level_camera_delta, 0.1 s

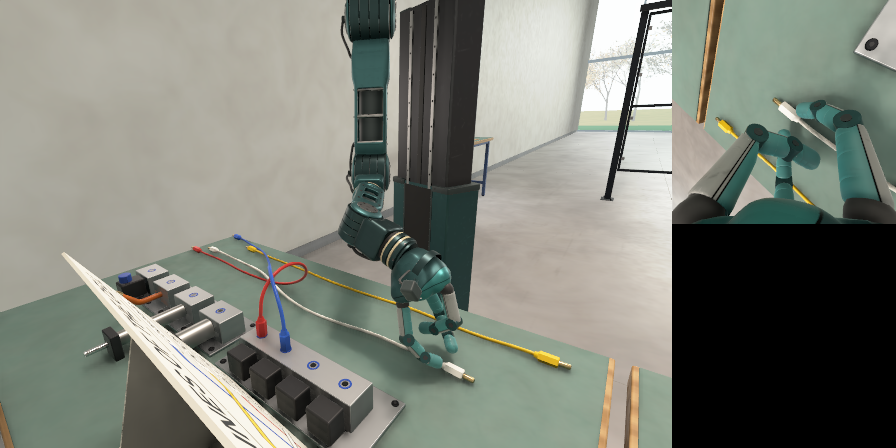R 158 346 435, 35 87 -35, -61 50 62, 38, tips 0 30 106, 22 13 152, -23 13 153. Base. Camera 387, -1 30 95, 100 4 0

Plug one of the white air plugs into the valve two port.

R506516493500500500500t500500500i501500500m500500500 B500500500
